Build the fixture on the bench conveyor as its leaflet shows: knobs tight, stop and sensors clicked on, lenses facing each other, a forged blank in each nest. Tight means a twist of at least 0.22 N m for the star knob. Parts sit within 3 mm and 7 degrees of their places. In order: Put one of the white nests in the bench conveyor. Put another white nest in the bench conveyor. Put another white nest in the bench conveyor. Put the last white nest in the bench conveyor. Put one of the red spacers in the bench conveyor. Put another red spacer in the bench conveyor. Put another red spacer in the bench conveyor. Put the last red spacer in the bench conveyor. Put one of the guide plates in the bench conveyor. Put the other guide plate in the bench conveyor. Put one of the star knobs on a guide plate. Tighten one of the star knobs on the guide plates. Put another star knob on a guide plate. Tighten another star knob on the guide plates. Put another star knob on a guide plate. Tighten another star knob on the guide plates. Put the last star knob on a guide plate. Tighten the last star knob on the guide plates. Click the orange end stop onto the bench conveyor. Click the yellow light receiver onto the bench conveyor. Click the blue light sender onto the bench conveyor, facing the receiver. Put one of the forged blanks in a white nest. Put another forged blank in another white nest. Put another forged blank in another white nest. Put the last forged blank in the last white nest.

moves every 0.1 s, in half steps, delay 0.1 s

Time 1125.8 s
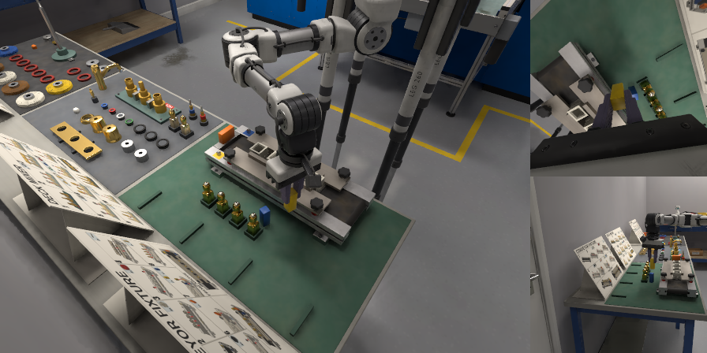C547 R516641367500600500415500448021e486592451

R452494549500530500500e489494561
R455496550500530500500e492500559
R456500551500530500500e493504560
R458498550500530500500e496500558
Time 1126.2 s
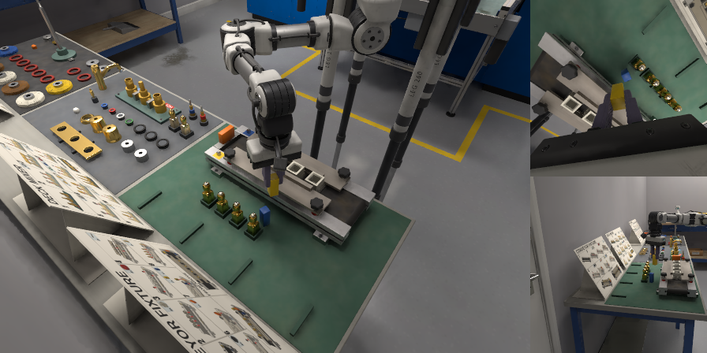C547 R505639379500600500404500472021e483591468

R459500549502530499500e498502554
R459498549502530499500
R458504550503530500500
R456500548501530502500
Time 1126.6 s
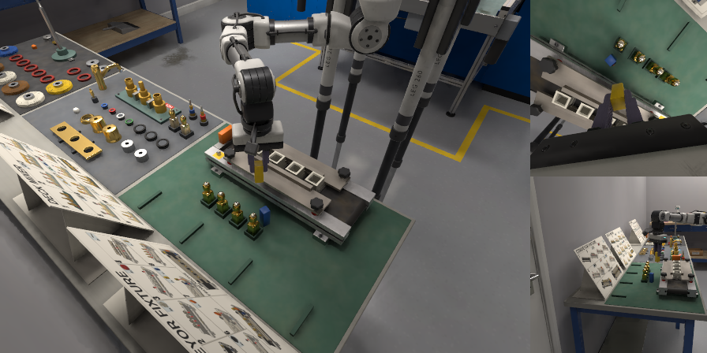C547 R496640389500600500400500494021e483592480

R458500547500530500500
R458500550500532500500e507498555
R456500548500532500500e508496554
R456498548500530500500e509498548
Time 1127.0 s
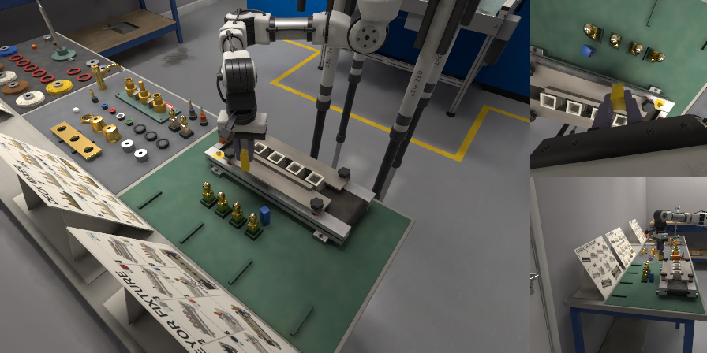C547 R488640399500600500401500514021e484593488

R456498551500530500500e512500552
R457500553500530500500
R459498552500530500500
R459500552501530502500
